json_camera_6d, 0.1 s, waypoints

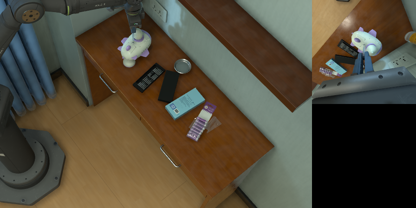R -97 -320 1803, -5 45 89, -22 -88 43, 7. Camera 1701, 4 -45 -89
{"arm": {"position": [-0.097, -0.320, 1.803], "rotation": [-0.974, 0.177, -0.142, -0.222, -0.876, 0.429], "gripper": 0.007}}

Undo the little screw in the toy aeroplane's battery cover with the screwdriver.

{"arm": {"position": [-0.097, -0.321, 1.801], "rotation": [-0.974, 0.176, -0.142, -0.221, -0.876, 0.430], "gripper": 0.000}}
